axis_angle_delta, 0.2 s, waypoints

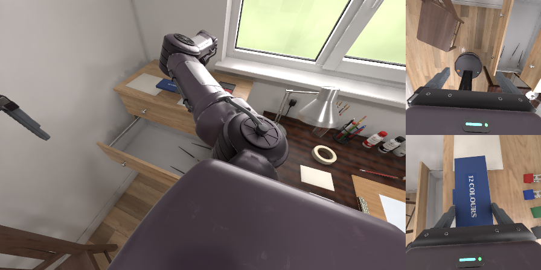R 485 -703 1014, 57 -2 -82, -1 -100 1, 85. L 440 -58 1268, 0 0 -100, 0 -100 0, 110. Camera 85 -75 1485, 25 -58 -77, -92 -40 0

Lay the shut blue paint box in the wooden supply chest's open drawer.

right position: 2.7 4.5 0.0; rotation: 0.92 -0.06 0.39 0.2; gripper: 7.5
left position: 0.0 -0.1 0.0; rotation: -0.86 -0.52 -0.02 0.1
